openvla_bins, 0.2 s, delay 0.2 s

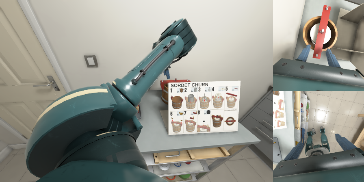R 321 133 47, 0 82 57, 47 50 -73, 110. L 220 -114 660, 41 73 55, 8 57 -82, 54. Base. Head 62 35. Camera 512, 0 -82 -57

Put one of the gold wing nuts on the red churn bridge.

128 128 128 128 128 128 255 85 132 131 128 126 128 124 128 128 128 128 128
